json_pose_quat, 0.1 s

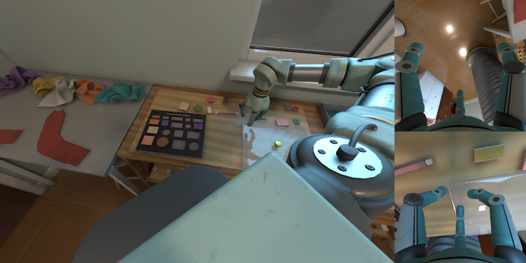R 325 -492 66, -2 -2 -100, -99 -14 2, 42, tips 0 -38 147, 21 12 147, -22 13 147. L 425 510 343, -1 0 -100, 70 -71 0, 142, tips 0 82 147, 71 -41 147, -71 -41 147. Base. Head -34 54. Camera 85 -41 599, 48 -32 -81, -56 -83 0
{"right": {"position": [0.325, -0.492, 0.066], "rotation": [0.015, 0.755, -0.656, -0.001], "gripper": 0.042, "thumb": [0.000, -0.038, 0.147], "index": [0.021, 0.012, 0.147], "middle": [-0.022, 0.013, 0.147]}, "left": {"position": [0.425, 0.510, 0.343], "rotation": [0.000, -0.925, -0.379, 0.003], "gripper": 0.142, "thumb": [0.000, 0.082, 0.147], "index": [0.071, -0.041, 0.147], "middle": [-0.071, -0.041, 0.147]}, "base": [0.000, 0.000, 0.000], "head": [-0.589, 0.947]}

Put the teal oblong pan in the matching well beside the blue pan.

{"right": {"position": [0.283, -0.569, 0.064], "rotation": [0.013, 0.841, -0.541, 0.003]}}
